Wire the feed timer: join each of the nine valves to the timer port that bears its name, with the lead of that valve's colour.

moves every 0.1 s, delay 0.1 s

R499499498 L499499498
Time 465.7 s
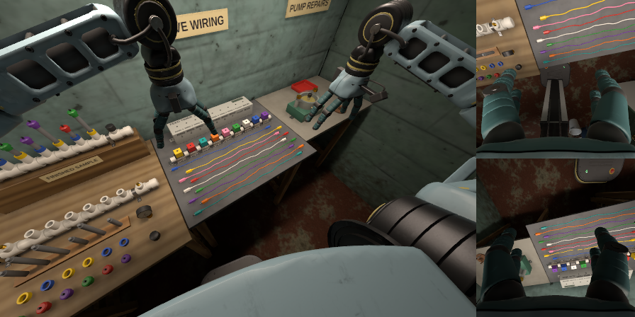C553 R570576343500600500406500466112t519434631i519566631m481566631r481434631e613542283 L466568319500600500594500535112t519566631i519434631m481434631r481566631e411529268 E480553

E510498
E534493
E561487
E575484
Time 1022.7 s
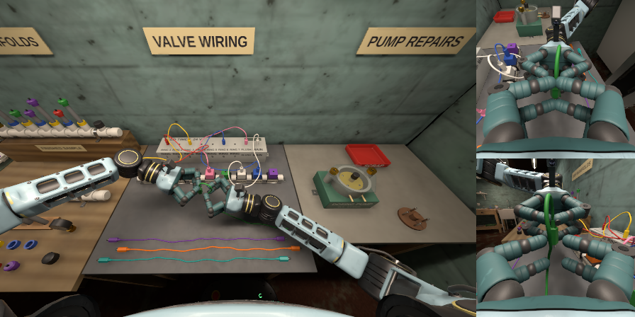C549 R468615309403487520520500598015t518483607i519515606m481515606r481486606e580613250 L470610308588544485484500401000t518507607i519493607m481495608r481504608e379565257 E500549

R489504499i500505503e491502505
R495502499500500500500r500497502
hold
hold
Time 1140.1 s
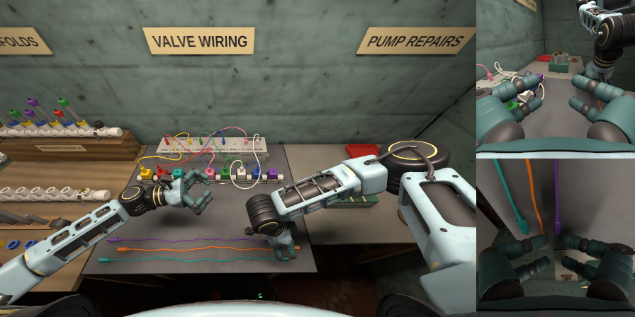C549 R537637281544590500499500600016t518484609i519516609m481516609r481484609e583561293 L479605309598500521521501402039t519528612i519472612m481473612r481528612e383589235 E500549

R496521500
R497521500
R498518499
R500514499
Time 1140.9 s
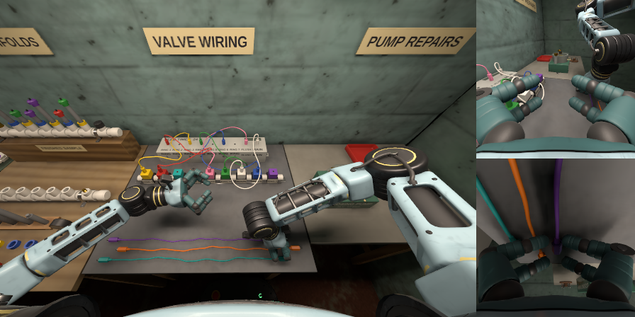C549 R536646282544590501497500600015t518485608i519515608m481516609r481484609e581566294 L479605309598500521521501402039t519528612i519472612m481473612r481528612e383589236 E500549

Rt500499502
Ri500501503
Rt500498503
Rt500503502i500497502m500495500r500505500
hold
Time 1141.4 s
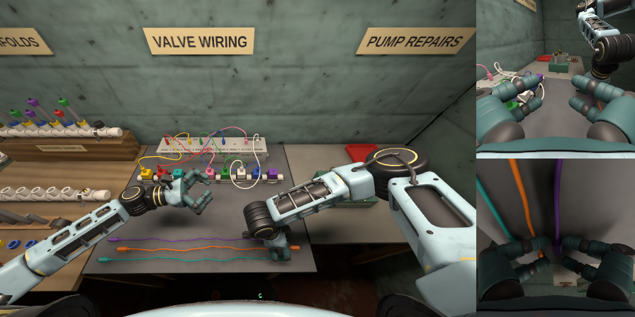C549 R536646282543590501497500600014t518485608i519515607m481515609r481485609e581566294 L479605309598500521521501402039t519528612i519472612m481473612r481528612e383589236 E500549

Rt501504501i500497502m500495500r500505500
Rt501504501i500497502m500495500r500505500
Ri500497502m500495500r500505500
Rt500503502i500497502m500495500r500505500
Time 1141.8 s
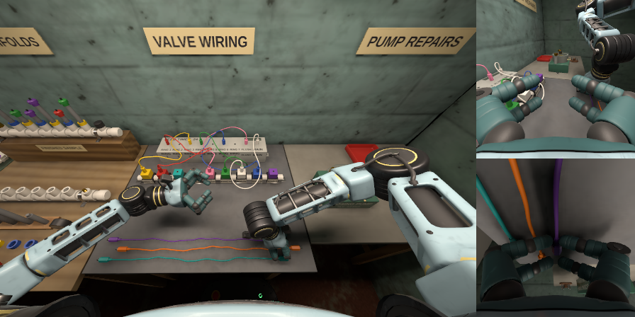C549 R535646282543590501497500600004t519490607i519511607m481509609r481491609e581566294 L479605309598500521521501402039t519528612i519472612m481473612r481528612e383589236 E500549

Rt499503502i500497502m500495500r500505500
Rt499501500i500497499m500496497r500505497
Rt500508494i500486489m500485486r500515486
Rt500508494i500486490
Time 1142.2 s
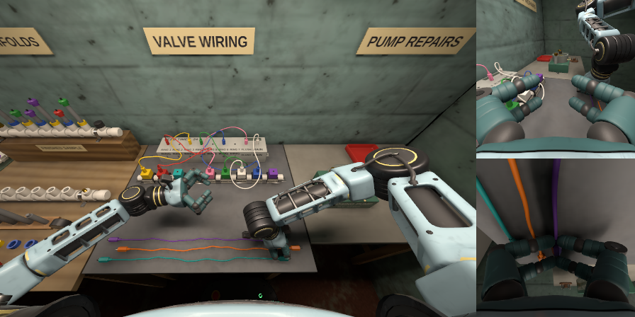C549 R535646282543590501497500600000t518492606i519508606m481506608r481495608e581566293 L479605309598500521521501402039t519528612i519472612m481473612r481528612e383589236 E500549

R501503499t500506497i500490494m500489491r500511491
Rt500504499i500493497m500492494r500508494
Rt500502500i500496499m500495497r500505497
Rt500500502i500499501m500497499r500503499
hold
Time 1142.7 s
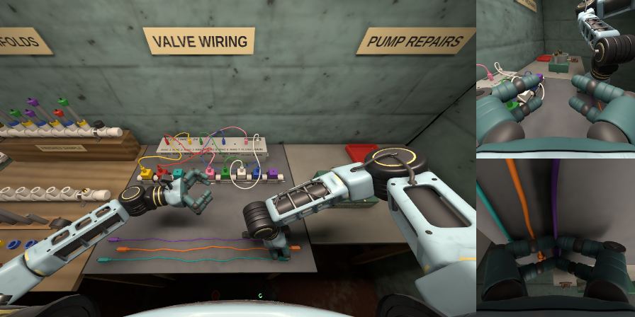C549 R535646282543590501497500600000t518493606i519508606m481506608r481495608e580566293 L479605309598500521521501402039t519528612i519472612m481473612r481528612e383589236 E500549

hold
R501500499 L500500499
R501496499 L498499499e501502497
R501489499e500491502 L497499499e502504496
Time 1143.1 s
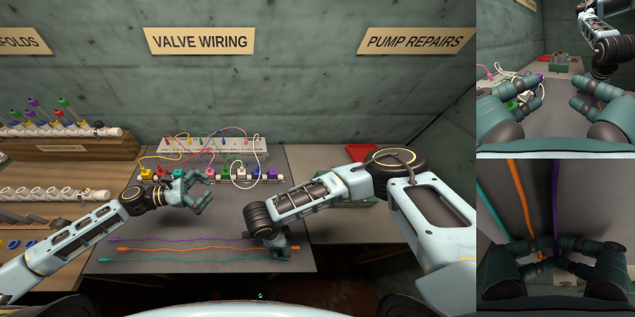C549 R535646282543590501497500600000t518492607i519509607m481506609r481494609e580566293 L479605309598500521521501402039t519528612i519472612m481473612r481528612e383589235 E500549

R500480499500500501500i500497499m500496497 L496499499e503504495
R498472501500500503500t500502499r500504497 L494499499e502504494
R495469503500499506500 L493500499e502503494
R490471506499499511500 L493500499e502504494
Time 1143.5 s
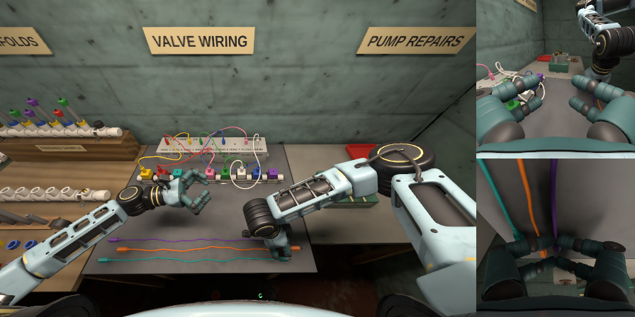C549 R535640282542591501497500600000t518492609i519508608m481506609r481494609e582561293 L477605309598500521521501402039t519528612i519472612m481473612r481528612e384590233 E500549

R486475509498499516500 L493500499e503504494
R483480511498498520500 L494500499e503504495
R481483513498498523500 L494500499e503504495
R480485514498498524500 L495500499e503504495
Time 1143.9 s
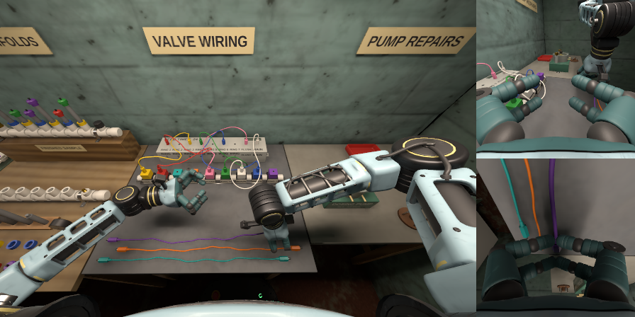C549 R530632285525597500496501600000t518492609i519508608m481506609r481494609e590557291 L475605309598500521521501402039t519528612i519472612m481473612r481528612e385591231 E500549

R479486514497498524500 L495500499e503505496
R479486514497498524500 L496499499
R479487514498498525500
R480486514498498525500
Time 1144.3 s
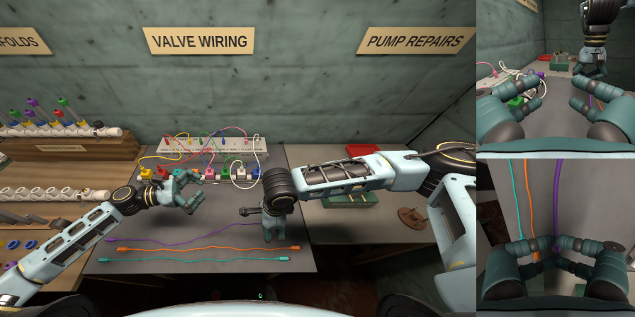C549 R522627289499600497493503600000t518492608i519508608m481506609r481494609e598557286 L473605309598500521521501402039t519528612i519472612m481473612r481528612e385592230 E500549

R480486515498498525500 L501500499499500500500
R479487514498498525500 L503500499
R479487514498499525500 L504500500
R479487514498499525500 L506499499
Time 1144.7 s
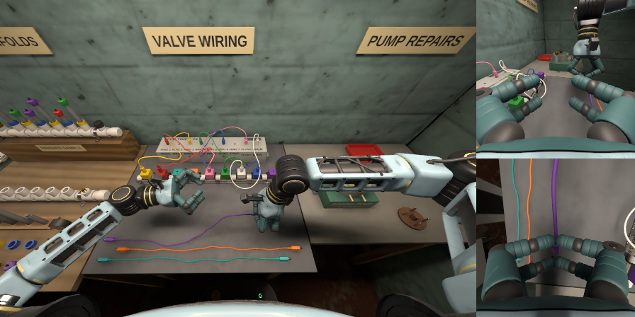C549 R514623294472596494490504599000t518492608i519508608m481506609r481494609e604559280 L473605309598500521521500402039t519528612i519472612m481473612r481528612e385592230 E500549

R479487515498499525500 L508499499
R479487514498498525500 L508499499
R479487514498498525500 L508500499
R479487514498498525500 L507500499
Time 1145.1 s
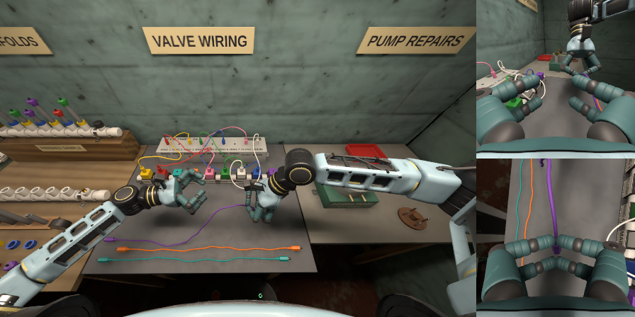C549 R507618299447585490487503599000t518492608i519508608m481506609r481494609e607562277 L475605309598500521521500402039t519528612i519472612m481473612r481528612e386593231 E500549

R479488515498499525500 L507500499
R479488515498499524500t500502499i500497499m500495497r500505497e498516497 L506500499
R479488514498499524500m500494496r500506496e495518498 L505499499
R479488514498499523500t500502499i500496498m500493496 L504499499
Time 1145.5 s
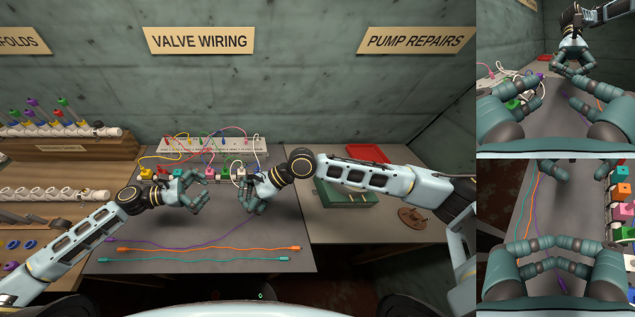C549 R499614303427567487484502599000t518493608i519507607m481506609r481494609e607568276 L477605309598501521521500402039t519528612i519472612m481473612r481528612e386594232 E500549

R481490512498499522500t500503498m500493495r500507495 L504499499
R484492510499499518500i500495497m500492495r500508495 L504500499
R489494507499499514500m500492494r500508494
R494496504t500501500i500499499m500495497r500505497
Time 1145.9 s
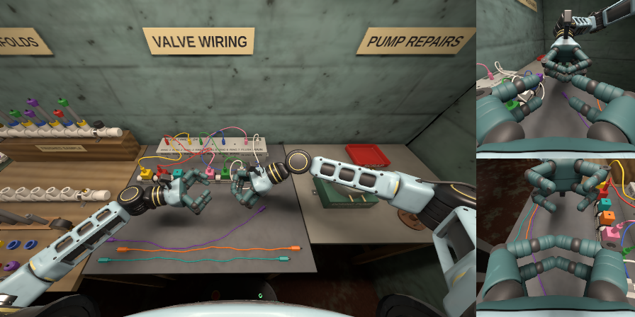C549 R493611307414549484482501598000t518494608i519506607m481505609r481495609e604575275 L479605309598501521521500402039t519528612i519472612m481473612r481528612e387594232 E500549

R497498501500500504500t500499500i500501500m500498498r500502498
hold
Rm500498498r500502498
Rt500503498i500496497m500494495r500506495
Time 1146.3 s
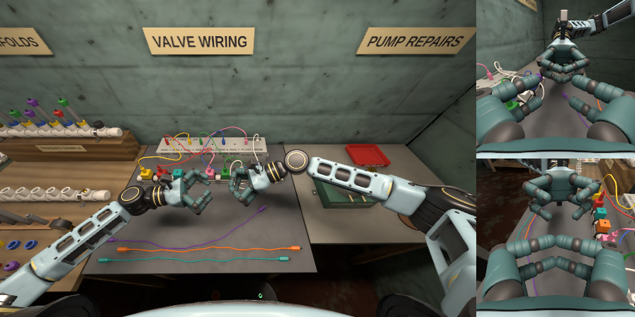C549 R492610308412544484482500598000t518493608i519507607m481506609r481494609e604576275 L479605309598501521521500402039t519528612i519472612m481473612r481528612e387594232 E500549

R501500499501500499500m500495495r500505495
R504501500502499496500t500498500i500501500m500501498r500499498
R507502500503498492500t500492501i500508502m500510500r500490500
R510504499505497488500t500490502i500510502m500513501r500487501
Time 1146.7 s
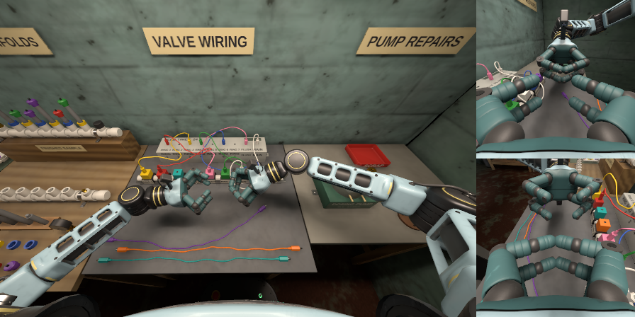C549 R493611308414548484481499598001t518491608i519508607m481508608r481492608e604575276 L479605309598501521521500402039t519528612i519472612m481473612r481528612e387594232 E500549

R513506500507496484500m500510501r500490501
R516507500509495480500
R517508501510494478500t500499500
R518508501510494477500
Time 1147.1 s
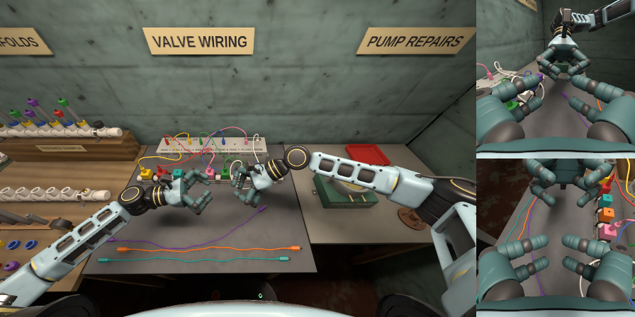C549 R497613309425565485475495597016t518484609i519516609m481518609r481482609e604569278 L479605309598500521521500402039t519528612i519472612m481473612r481528612e387594232 E500549

R518509500510494477500m500499500r500501500
R518508500510494477500
R517508500510494477500
R517509500510494477500m500499500r500501500e489482513
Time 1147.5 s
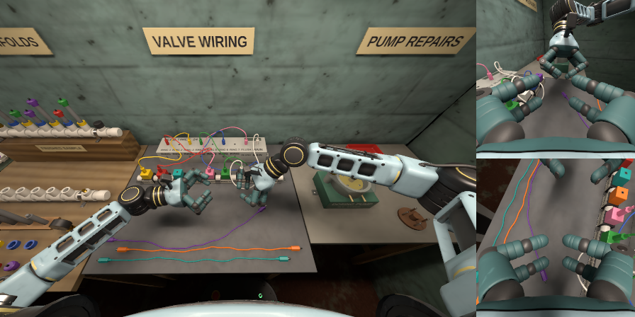C549 R503617309445583488467491594016t518484609i519516609m481517609r481483609e602563281 L479605309598500521521500402039t519528612i519472612m481473612r481528612e387594232 E500549

R517509500510495477500e488482513
R517509500511495477500e487482513
R518509500511494477500
R517509499510494477500
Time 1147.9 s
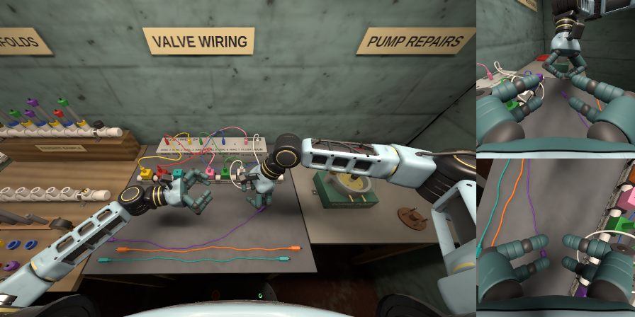C549 R509620309468595496459490591016t518484609i519516609m481516609r481484609e598557285 L479605309598500521521500402039t519528612i519472612m481473612r481528612e387594232 E500549

R518510500510494477500
R517510500510494477500
R516511500510494478500
R516514499510494478500
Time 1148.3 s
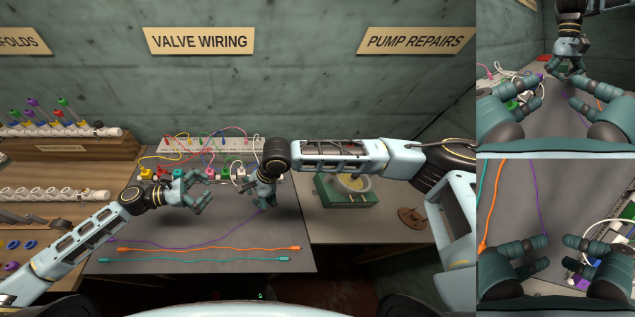C549 R515624310492600505450492586016t518484609i519516609m481516609r481484609e593554289 L479605309598500521521500402039t519528612i519472612m481473612r481528612e387594232 E500549

R515517499510495477500
R514521499511495477500
R513523499510495478500
R512523499510494479500
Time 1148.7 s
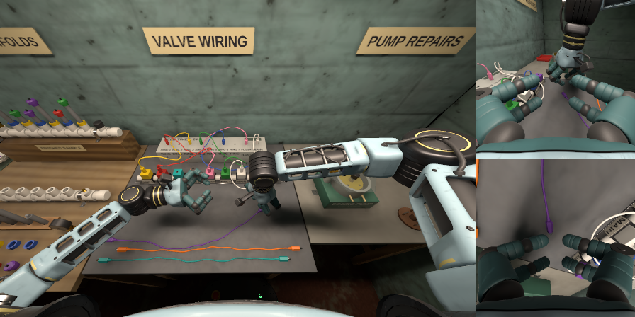C549 R521630310517597517444495583016t518484609i519516609m481516609r481484609e584554293 L479605309598501521521500402039t519528612i519472612m481473612r481528612e387594232 E500549

R511521499509495481500e471504510
R508516499507496485500e474502508
R506511499505497490500
hold
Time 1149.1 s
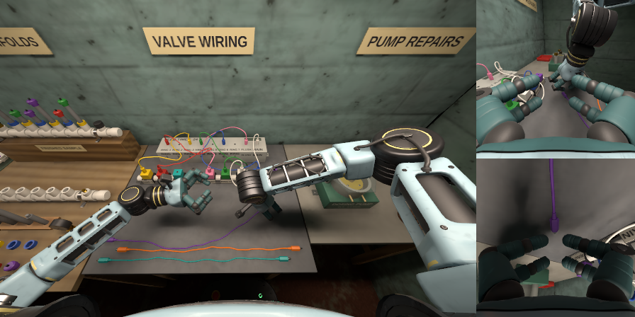C549 R524636310533591526439499579016t518484609i519516609m481516609r481484609e576556296 L479605309598500521521500402039t519528612i519472612m481473612r481528612e387594232 E500549

hold
hold
hold
R499504497
R497510495500500499500
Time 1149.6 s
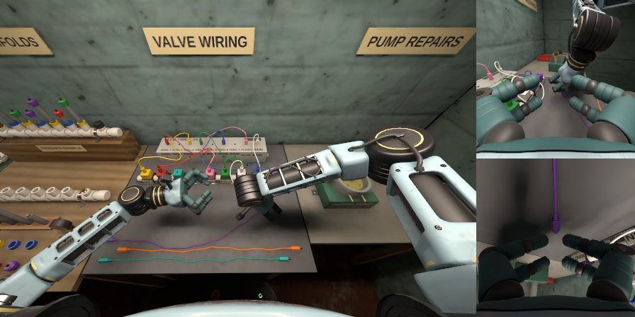C549 R524637310534590527439500579016t518484609i519516609m481516609r481484609e575556296 L479605309598500521521500402039t519528612i519472612m481473612r481528612e387594232 E500549

R496517494
R496521494
R497521496
R498518497
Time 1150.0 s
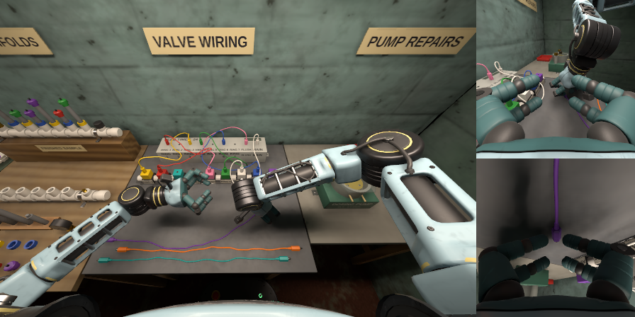C549 R523642309535590527439501579016t518484609i519516609m481516609r481484609e572560297 L479605309598500521521500402039t519528612i519472612m481473612r481528612e387594232 E500549

R500513498
R500509498
hold
hold
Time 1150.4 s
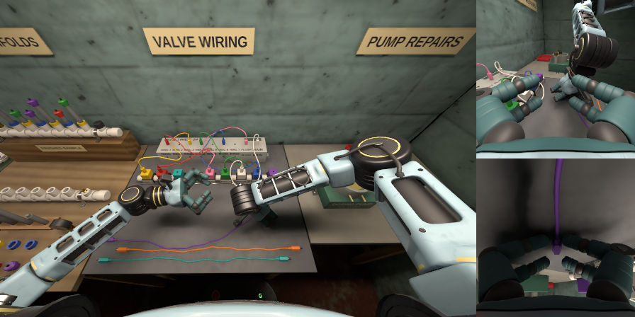C549 R523646309535590527439500579015t518484608i519516608m481516609r481484609e571562297 L479605309598500521521500402039t519528612i519472612m481473612r481528612e387594232 E500549

Ri500501502
Rt500499502
Ri500501503
hold
Rt500503502i500497502m500495500r500505500
hold
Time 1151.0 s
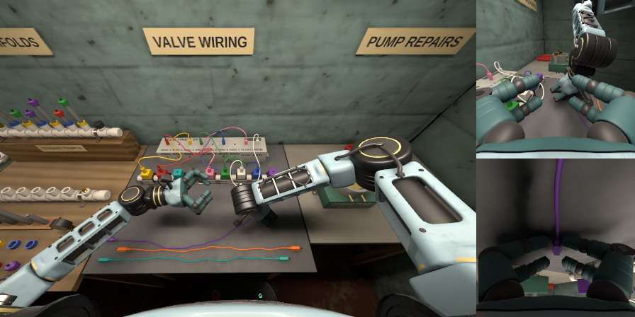C549 R522646309534590527439500579015t518484608i519515608m481516609r481484609e571562297 L479606310598500521521500402039t519528612i519472612m481473612r481528612e387595232 E500549

Rt500504501i500496501r500505500
Rt501504501i500497501m500495500r500505500
Rt501504501i500497501m500495500r500505500
Ri500497502r500505500
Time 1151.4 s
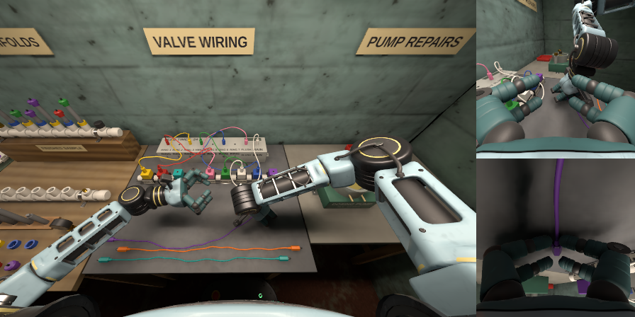C549 R522646309534590526439500579005t519490607i519511607m481511609r481490609e571562297 L479605310598500521521500402039t519528612i519472612m481473612r481528612e387594232 E500549

Rt500503502i500497502m500495500r500505500
Rt499501500i500498499m500496497r500504497
Ri500497499
Rt500501500m500496497r500503497
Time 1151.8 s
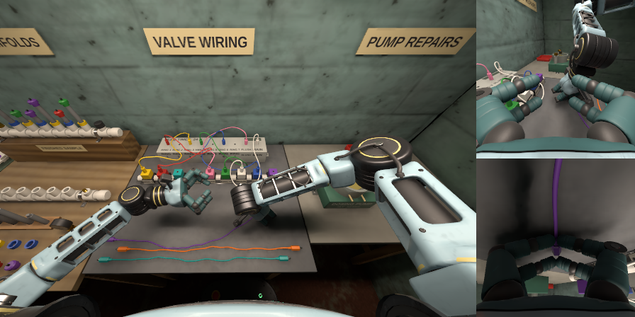C549 R522646309534590527439500579001t519492607i519509607m481507609r481494609e571562297 L479605310598500521521500402039t519528612i519472612m481473612r481528612e387595233 E500549

hold
hold
R502500499 L500499499
R501496499 L498500499
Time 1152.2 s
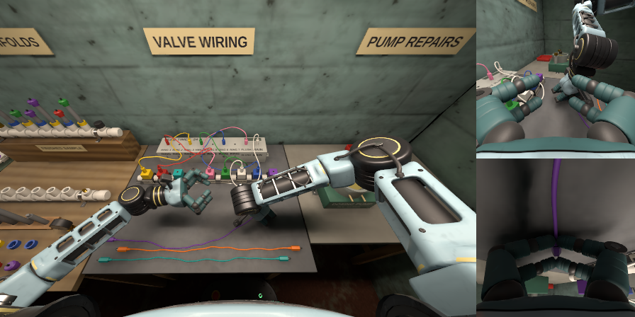C549 R522646309534590527439500579001t519492607i519509607m481506608r481494608e571562297 L479605310598500521521500402039t519528612i519472612m481473612r481528612e387594232 E500549

R501488499 L497500499
R500479499500500500500 L496499499
R499471499499501503500 L494499499
R496469499497502506500t500502499 L493499499
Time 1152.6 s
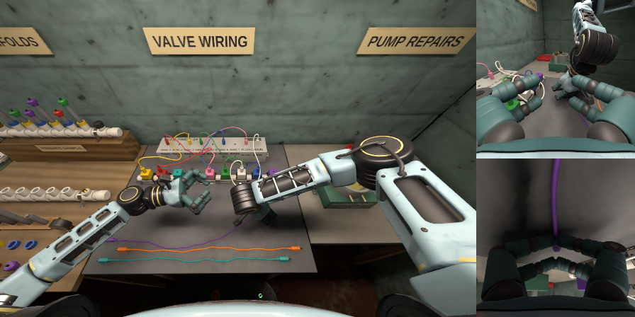C549 R522642308534590526439500579000t519492608i519508608m481506608r481494608e573559296 L478605309598500521521500402039t519528612i519472612m481473612r481528612e387594231 E500549

R493471500495503511500i500498499e518484497 L493500499
R491475500493504515500r500503498 L494500499
R488480500492505519500 L494500499
R487483500491506521500 L495499499
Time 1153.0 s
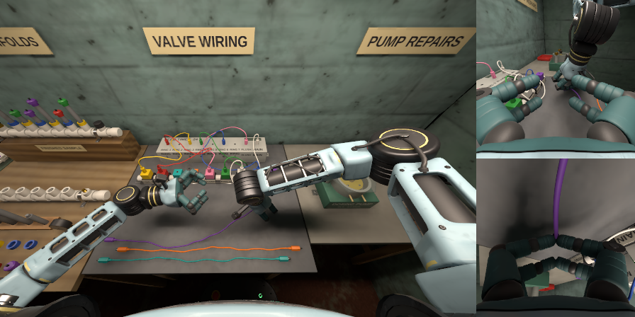C549 R520633308524595520442497581000t519493608i519508608m481506608r481494608e580555295 L475605309598500521521500402039t519528612i519472612m481473612r481528612e386593230 E500549

R487485500491506522500 L495499499
R487486501490506522500 L496500499
R487486501490506523500 L496500499
R486486501490506523500
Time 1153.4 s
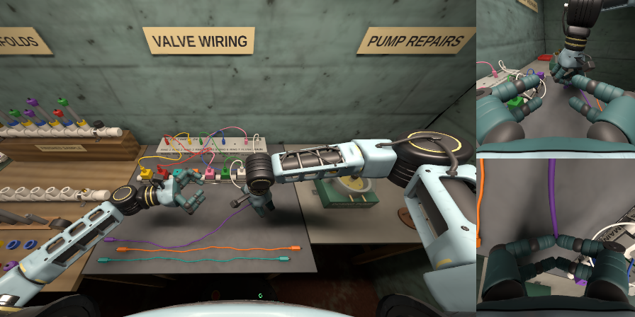C549 R514628308501600509448493585000t519493608i519508608m481506608r481494608e588556292 L473605309598500521521500402039t519528612i519472612m481473612r481528612e385592230 E500549

R486486500491506523500
R486487500491506523500 L501499499
R486487500491506523500 L503499499
R486487501490506523500 L505499499
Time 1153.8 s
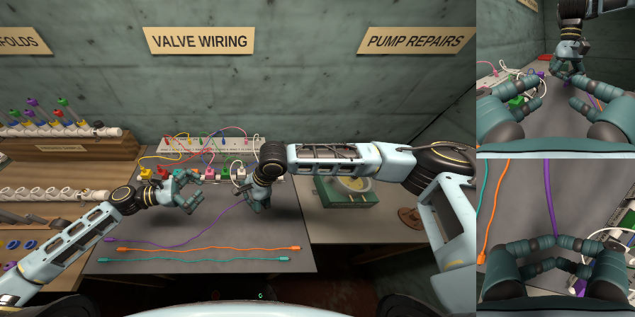C549 R509624308477597499456490589000t519493608i519508608m481506608r481494608e595559287 L473605309598501521521500402039t519528612i519472612m481473612r481528612e385592230 E500549

R487487500490506523500e516509487 L507500499
R487487500490506523500 L508500499
R486487500491506523500i500498499r500504498 L508500499
R486488500491506523500t500501500i500497499m500496498r500505498 L508499498
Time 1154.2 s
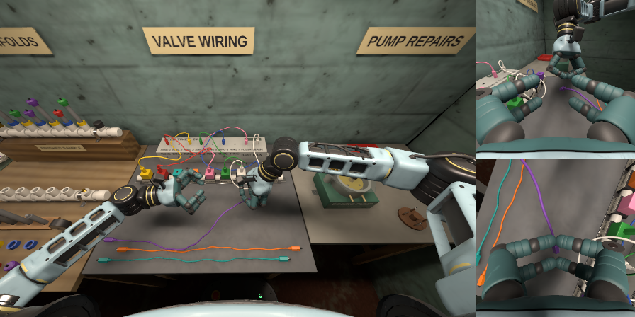C549 R504620308453588491465491593000t519493608i519507607m481506608r481494608e600562283 L475605309598501521521500402039t519528612i519472612m481473612r481528612e386593231 E500549

R486488500491506523500t500502499i500497498m500495497r500505497 L508499499
R486488500490506523500i500496498m500494497r500506497 L507499499
R486488500490506523500t500503498i500496497m500493496r500507496 L506500499
R486488499490506522500i500495497m500493495r500507495 L505500499
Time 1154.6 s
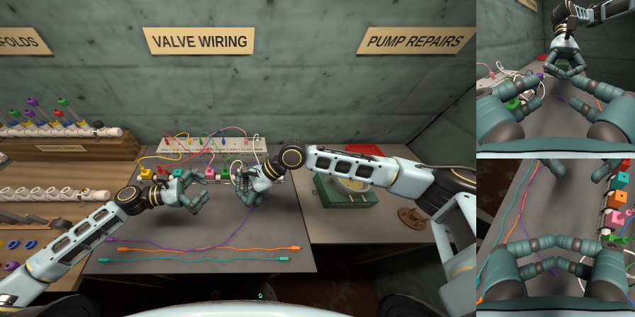C549 R498616308432572486473493596000t519494608i519506607m481506608r481494608e603568279 L477605309598500521521500402039t519528612i519472612m481473612r481528612e387594231 E500549

R488490499492505519500t500503498 L504500499
Rt500500501i500500501m500498499r500502499
Rt500499501i500501501m500499499r500501499
R499499499
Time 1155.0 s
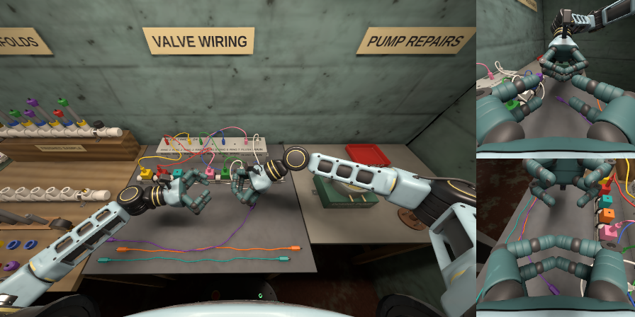C549 R494612308419557484479497598000t519494608i519506608m481506609r481494609e604572277 L478605309598501521521500402039t519528612i519472612m481473612r481528612e387594232 E500549

R500499499500500501500
Rt500501499i500498499m500497498r500503498
Rt500507495i500490492m500489491r500510491
Rt500507494m500489490r500511490 Lt500499499i500501499m500501499r500499499
R501500499501499498500t500504496i500494494m500493493r500507493 L500499500500500502500t500494498i500506498m500506498r500494498
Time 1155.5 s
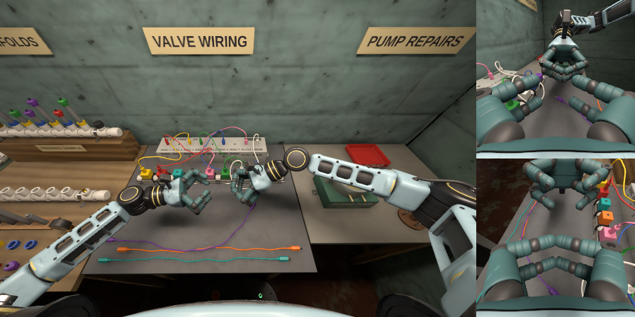C549 R494612308418556484479497598000t519495607i519505607m481505608r481495608e604573277 L478605309598501521521500402039t519527612i519472612m481473612r481527612e387594232 E500549

R503501500503498496500t500496500i500502499m500503498r500497498 L499498501499500505500t500493497i500511495m500511495r500489495
R506503501505496492500t500489502i500510502m500512501r500488501 L497496504498500510500t500498498i500502498m500503498r500497498
R509504502508494489500t500489502i500512503m500514502r500486502 L495494506496499515500t500496499i500504499m500504499r500498499
R511506503510492486500m500511502r500489502 L494493509495499520500t500494497i500508496m500507496r500492496
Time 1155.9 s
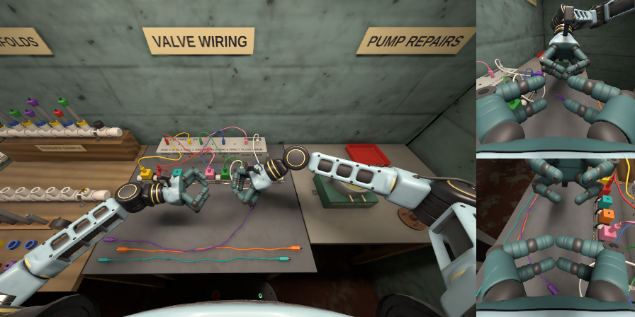C549 R496613309423562484475494597010t519486608i519512608m481513608r481487608e603571278 L477605311597510521521499402027t519522609i519479609m481479609r481521609e384590234 E500549

R512506504512491483500i500505501m500505501r500495501 L493492510495499523500t500499500i500501500m500501500r500499500
R512507504513490482500 L493491511494499524500t500496498i500506497m500506497r500493497
R513507504513490481500m500499500r500501500 L492491511494498525500t500501501i500498502m500498502r500502502
R514507504513489481500 L492491511494498525500t500500501
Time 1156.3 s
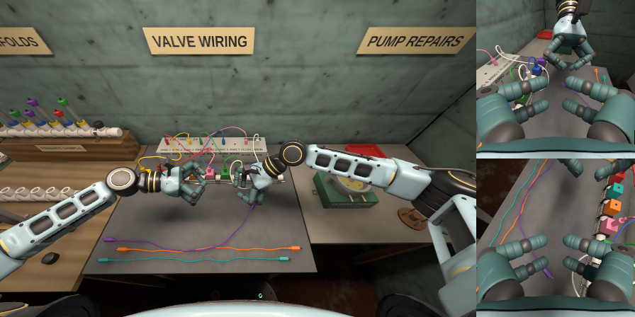C549 R500616310438577486463487592018t519483609i519517609m481518609r481482609e601566281 L475603314591535520522499402018t519518608i519484607m481484607r481516607e378578242 E500549

R514507503513489481500t500501500 L492491512494498526500
R514507503514490481500m500499500r500501500 L492491512494498526500
R513508503514490481500 L492491513495498526500r500501500
R513507503514490481500i500499500m500499500r500501500 L493492512495498525500
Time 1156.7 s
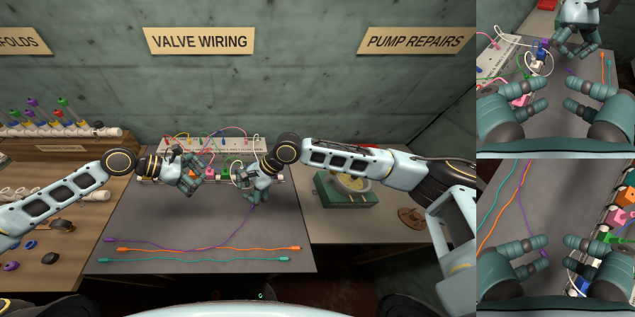C549 R505619312456590492450483585017t519484609i519517609m481517609r481483609e598562284 L472601318577561518524499403021t519519609i519482609m481482609r481519609e379574251 E500549

R513508504513490480500e487484512 L494492511495498524500
R513508503513490481500 L495493509495498520500
R514508503513490481500 L496494508497498516500
R513508503513489481500 L497496504498499510500
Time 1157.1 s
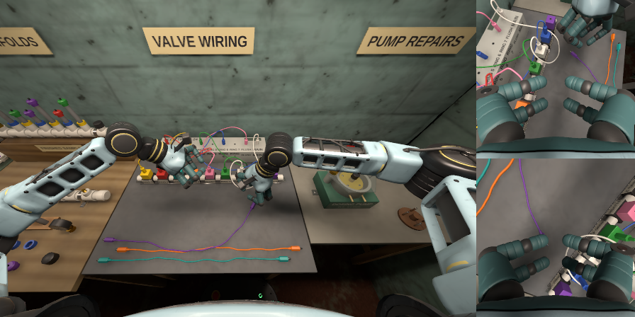C549 R509622313477597502437483576016t519484609i519516609m481517609r481484609e594558288 L470599321561578516526500403021t519519609i519481609m481481609r481519609e383574260 E500549

R513509503514489481500
R511511502514490481500
R509514501514490481500 L500499500500500501500
R506518500513490481500
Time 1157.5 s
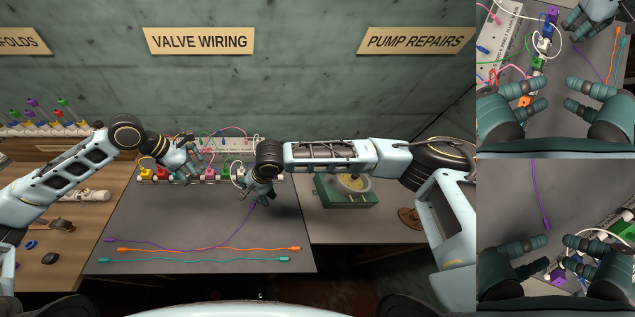C549 R514626314496599516425487565016t519484609i519516609m481517609r481484609e589555291 L470599322557581515526500404021t519519609i519481609m481481609r481519609e384573263 E500549

R504521500513490481500 L501499499
R502522499513490482500
R501522499513490483500
R500519498511492485500
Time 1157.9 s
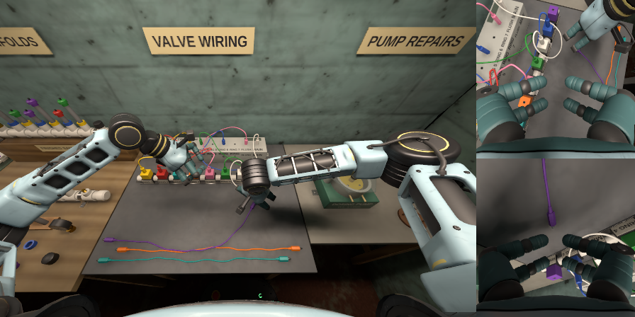C549 R515633315514594530416495555016t519484609i519516609m481517609r481484609e580557295 L470599322557581515526500404021t519519609i519481609m481481609r481519609e385573263 E500549

R501515498508494488500
R501510498505496493500
Re492499502
hold
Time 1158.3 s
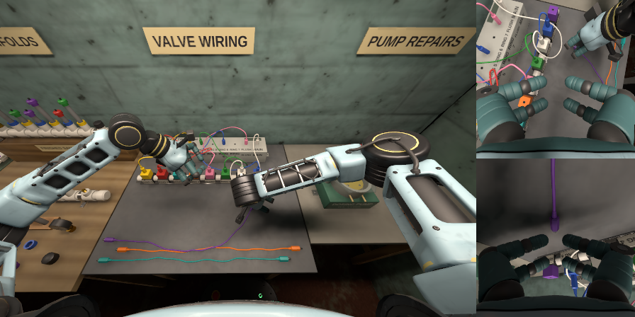C549 R515637315521590538413500550016t519484609i519516609m481517609r481484609e574558296 L470599322557581515526500404021t519519609i519481609m481481609r481519609e385573263 E500549

hold
hold
hold
R499504497
R498510493
